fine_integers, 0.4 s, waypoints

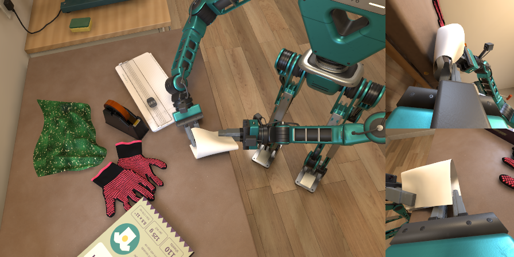R 492 -260 19, 43 64 -64, 83 -55 0, 18. L 427 -201 23, 54 -84 1, -36 -22 91, 6. Camera 862 76 907, -39 -36 -85, -57 82 -9
49216,-25984,1939,-22267,-11923,-10520,1832,42715,-20062,2298,16154,1071,7811,609

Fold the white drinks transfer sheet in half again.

47218,-28946,3928,-22383,-11966,-10270,5834,42788,-20070,2077,16198,1076,7773,7
